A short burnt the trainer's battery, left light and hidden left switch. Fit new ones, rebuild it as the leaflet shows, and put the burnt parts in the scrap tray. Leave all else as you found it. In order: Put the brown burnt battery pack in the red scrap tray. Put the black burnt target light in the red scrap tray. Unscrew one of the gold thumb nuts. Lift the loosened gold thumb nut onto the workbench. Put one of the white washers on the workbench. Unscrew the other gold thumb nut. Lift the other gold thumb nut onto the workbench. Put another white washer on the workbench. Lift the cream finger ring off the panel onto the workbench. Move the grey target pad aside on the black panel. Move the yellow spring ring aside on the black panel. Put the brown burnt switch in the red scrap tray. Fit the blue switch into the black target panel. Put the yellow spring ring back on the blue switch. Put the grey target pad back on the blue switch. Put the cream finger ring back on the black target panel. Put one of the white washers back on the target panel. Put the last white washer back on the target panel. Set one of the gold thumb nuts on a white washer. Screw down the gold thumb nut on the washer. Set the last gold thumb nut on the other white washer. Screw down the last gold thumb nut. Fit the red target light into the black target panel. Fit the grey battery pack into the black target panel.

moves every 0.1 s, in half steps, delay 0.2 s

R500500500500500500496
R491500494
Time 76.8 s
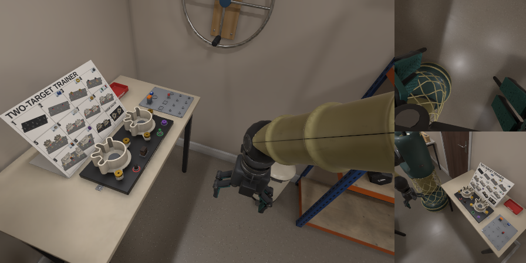C545 R542632321500600500595500469112e551488238

R478500488500498500487
R461498477500494500500
R445498466500492500491
R436498460500490500500
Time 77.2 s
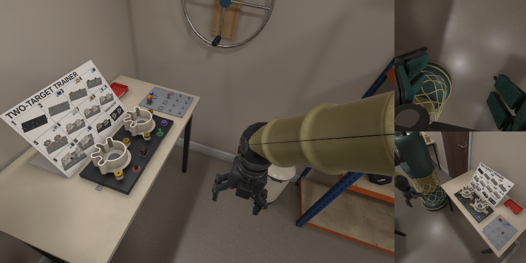C545 R539632319500600500595500470099e550487237

R432498459500490500491
R434500460500490500500
R436500460500492500491e474486487
R434500458498492502500e478488488
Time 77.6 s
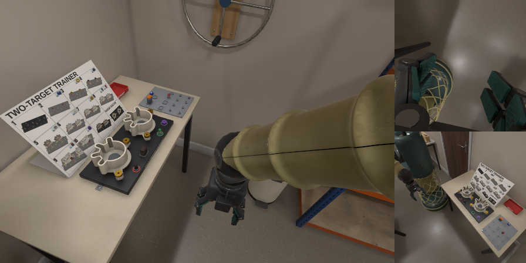C545 R525632310500600500597500477081e543482235

R436500458500490502491e472486489
R436500460500490502500e469486490
R432500459500490502497e469488492
R445500468500492500500e475490493
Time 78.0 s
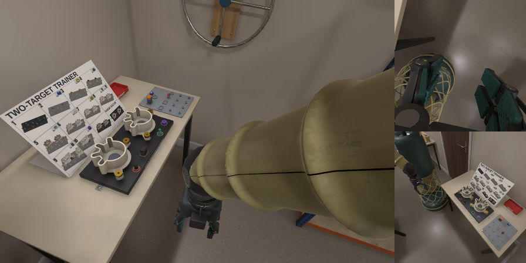C545 R511632301500600501599500484063e535479232

R463500477e485494495
R482500489498498502500e496498497
R494500497
hold
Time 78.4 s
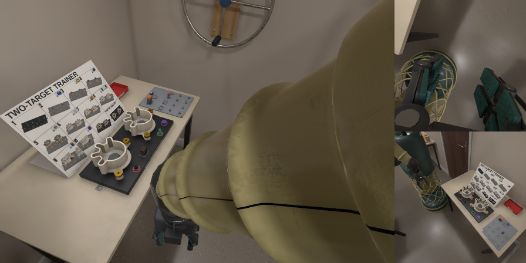C545 R500632294501600500599499489060e528476231

hold
R498498500
hold
Re506506491
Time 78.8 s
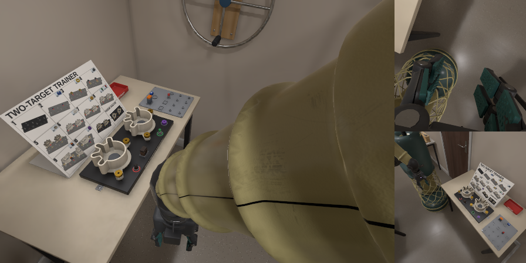C545 R500632294500600500599500489060e528476231

Re507512483
R500498500e508514479
Re509516475
Re511522473
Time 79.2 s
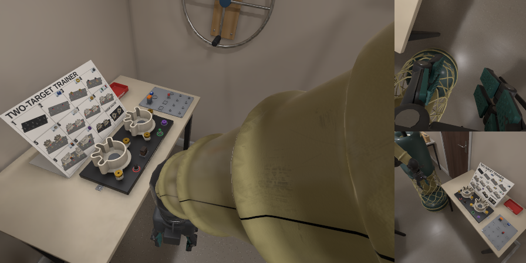C545 R500632294500600500599500489060e529478229

Re512526470
Re512528468
Re512530466
Re512534466
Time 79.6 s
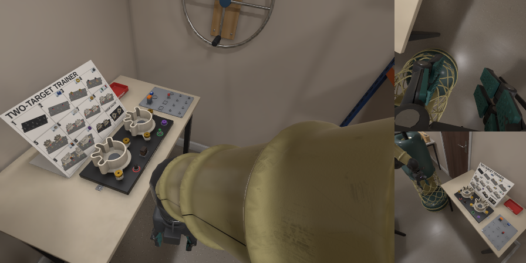C545 R500632294500600500599500489060e531482223

Re511536463
Re511538463
Re510538465
R500500502500500500500e510538467
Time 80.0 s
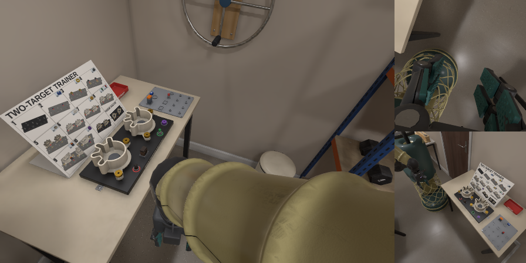C545 R500632294500600500599500489060e533490216

Re514538470
Re525542474
Re536544478
Re540544483
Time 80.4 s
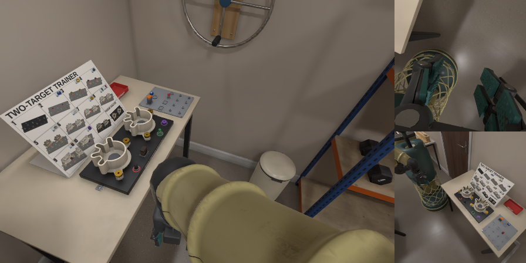C545 R500632294500600500599500489060e536499208

Re533538488
Re526532490
R498502500e522528492
Re517522495
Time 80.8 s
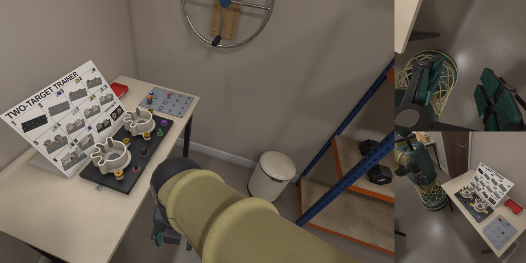C545 R500632295500600500599500489060e543508204

hold
hold
hold
hold
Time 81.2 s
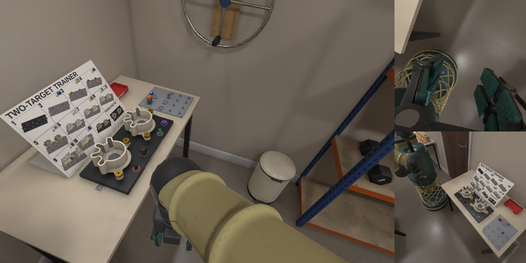C545 R500632294500600500599500489060e547512203

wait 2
B500500499
B500500492
B500500480
B500500468
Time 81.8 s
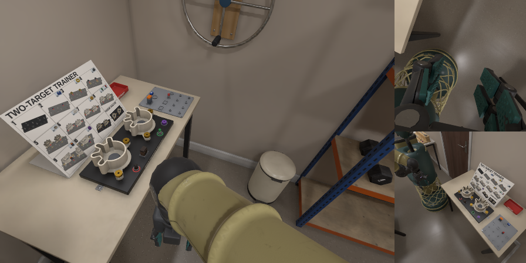C545 R500632294500600500599500489060e547512203

R502500498 B500500457
B500500448
Re507506495 B500500439
R500500498 B500500432
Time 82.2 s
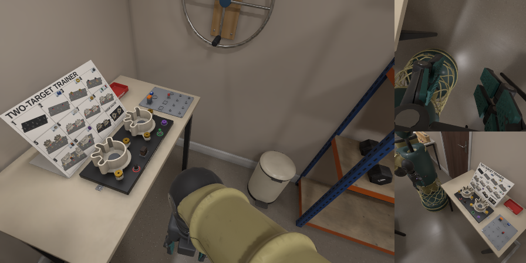C545 R512632287500600500598500478060e548512188

B500500428
B500500425
B500500424
B500500426
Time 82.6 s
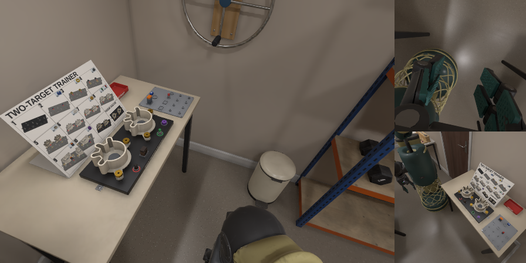C545 R529632272500600500592500461060e547513170

B500500429
B500500435
B500500442
B500500451
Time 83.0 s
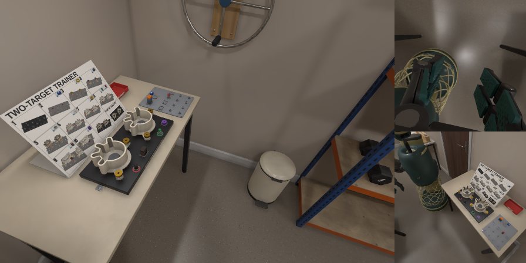C545 R546632250500600500581500441060e541513147

B500500462
B500500473
R499500504 B500500485
B502500495
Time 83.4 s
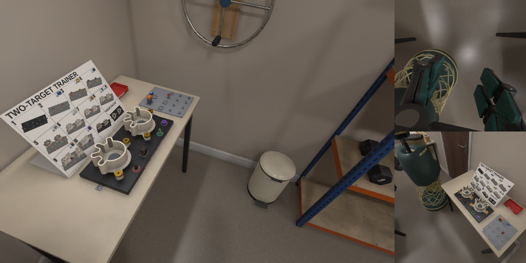C545 R554632233500600500570500429060e533513132

R499500504 B508500500
R500500502 B516500501
B525500501
B534500501
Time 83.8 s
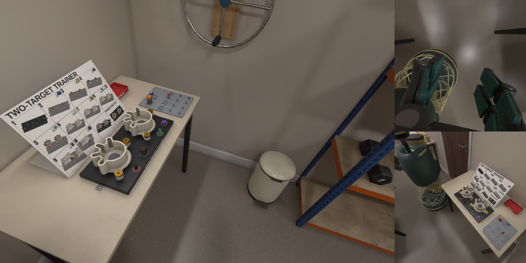C545 R556632231500600500568500427060e533513131

B543500501
B550500500
B555500500
B560500501
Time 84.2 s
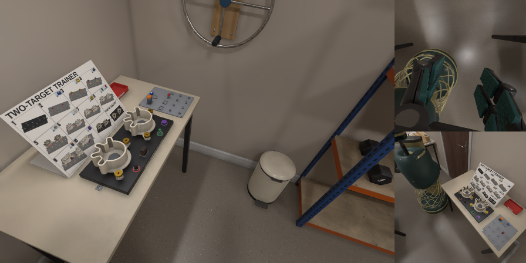C545 R569632239500600500569500427060e545513138

B565500501
B567500500
B568500500
B568500500
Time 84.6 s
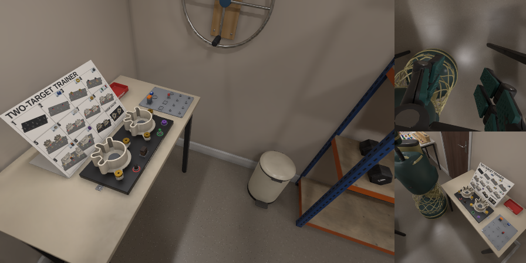C545 R591632253500600500569500427060e568513152

B566500500
B562500501
B558500501
B553500500
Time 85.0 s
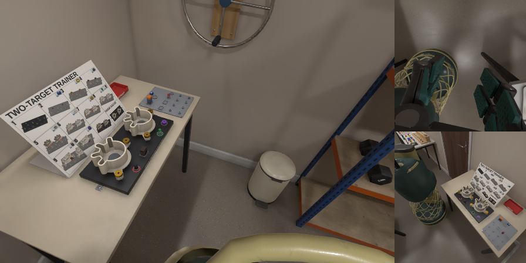C545 R617632268500600500569500427060e593513168

B547500500
B539500500
B530500500
B522500500
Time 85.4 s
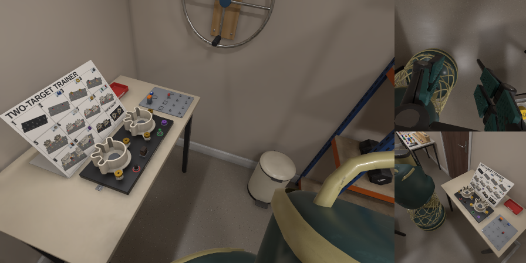C545 R637632281500600500569500427060e614513180

B513500500
B505500502
B506500509
B512500521
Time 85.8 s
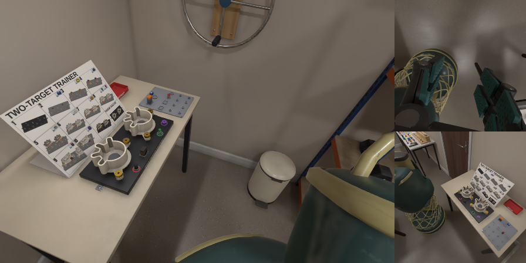C545 R646632286500600500569500427060e622513185

B519501533
R501502504 B526501544
B533502552
R499500504 B538502561
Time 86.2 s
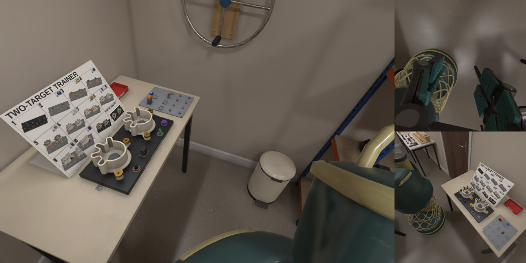C545 R648632299500600500574500433060e635513200

B542503567
B545503572
B546503573
B547503575
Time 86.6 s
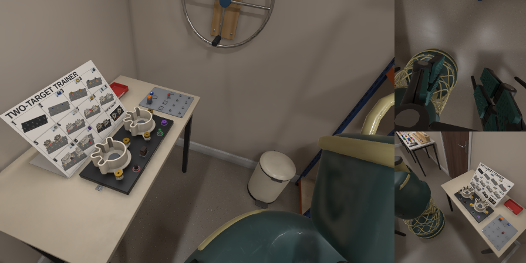C545 R648632327500600500585500447060e651513224

B546503574
B544503570
B540503564
B536502556
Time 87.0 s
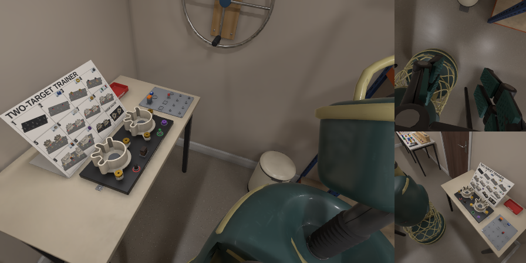C545 R642632364500600500594500467060e668513264

B530502546
B523501537
B516501525
R501498496 B509501514
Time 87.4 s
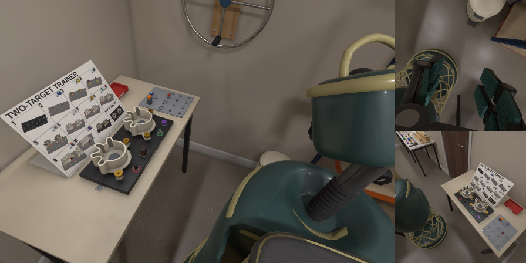C545 R632632392500600500599500485060e675513297

R503500496 B503501506
B501501508
B501501515
B501501523
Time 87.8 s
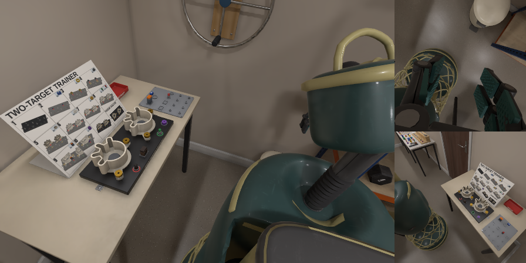C545 R629632399500600500599500489060e676513307

R498500502 B502501530
B503501537
B503501543
B504501549
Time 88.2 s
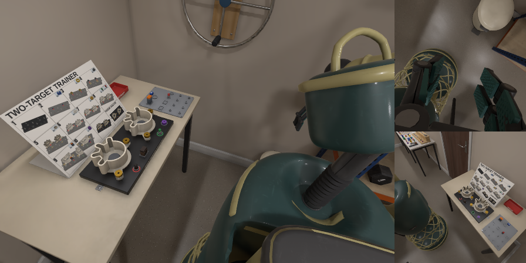C545 R622632403500600500600500496060e675513315

R498498500 B505501555
B505501560
B506501565
R498500500 B506501570
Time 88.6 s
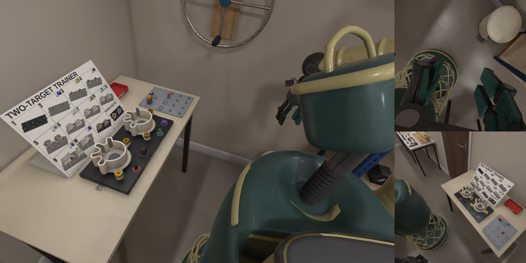C545 R604632411500600500599500511060e671513332

B506501573
B507501576
B507501578
B507501580
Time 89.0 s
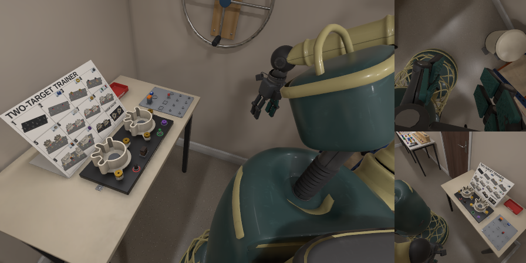C545 R578632419500600500595500532060e660513356

B507502581
B506502581
B506502580
B507502580
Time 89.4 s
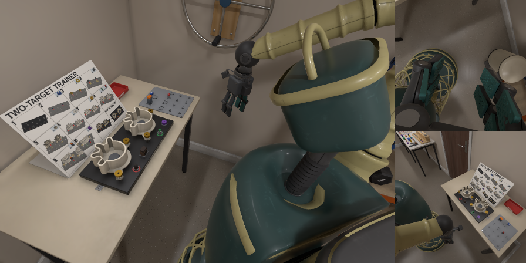C545 R543632420500600500582500557060e637513385

B507502577
B506502573
B505502570
B505502567
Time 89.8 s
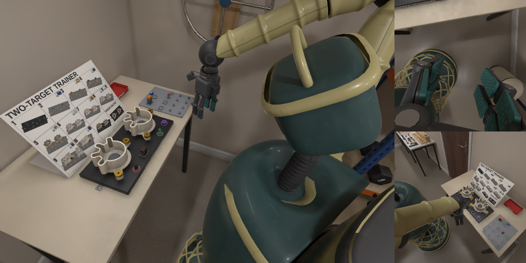C545 R516632414500600500568500574060e619513398

B505502563
B504502558
B504502552
B503502546
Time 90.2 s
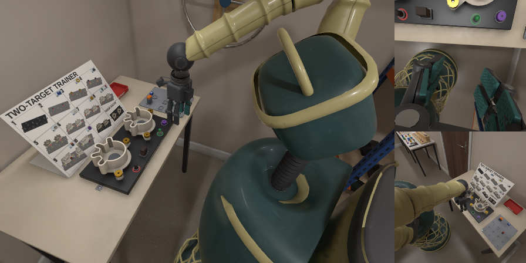C545 R493632403500600500551500586060e596513408

R500500500 B502502539
B502502533
B501502526
R500500500 B501502518
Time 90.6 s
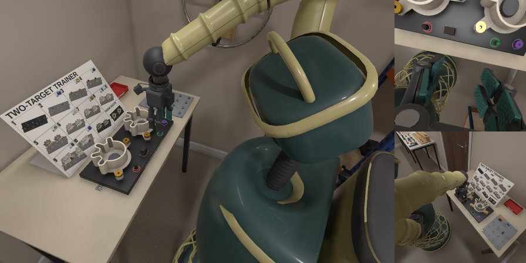C545 R478632393500600500538500592060e579513413

B500502511
R502500502
hold
hold
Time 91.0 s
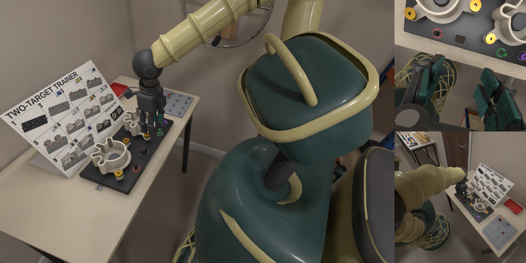C545 R473632388500600500533500594060e573513414

hold
R498502500500506500500e497502506 B500500500
R496506499500512500500e492504511
R490510500500520500500e485506514
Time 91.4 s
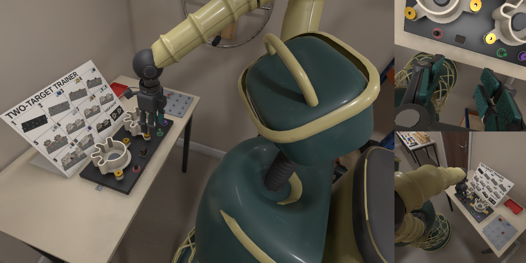C545 R473632388500600500533500595060e573513414

R488512500500526500497e483508517
R490514500500528500500e480510519
R490516500500530500500e480510519
R488516500500530500500e482512519
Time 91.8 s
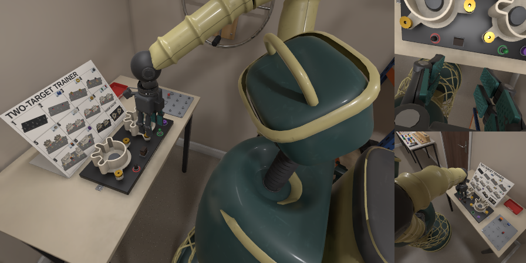C545 R471634389500600500546500589057e570514417

R488514500500530500497e482512519
R490514500500528500500e482512521
R490514500500528500500e481510517
R488516500500530500500e482502499
